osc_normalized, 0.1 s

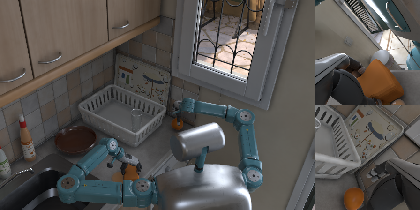R 653 -42 1043, 21 0 -98, 98 -1 21, 94, tips 15 -7 124, 22 102 126, 4 101 125. L 368 254 921, 1 0 -100, 0 100 0, 42, tips 14 -17 125, 21 -74 126, 4 -74 126. Camera -846 409 2208, 80 -18 -57, -19 -98 4

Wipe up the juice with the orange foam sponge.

[0.000, 0.000, 0.000, 0.000, 0.000, 0.000, -0.95, 0.000, 0.000, 0.000, 0.000, 0.000, 0.000, 0.000, 0.000, 0.000, -0.017, 0.092, 0.005, 0.000, 0.000, 0.000, 0.44, 0.000, 0.000, 0.000, 0.000, 0.000, 0.000, 0.000, 0.000, 0.000]
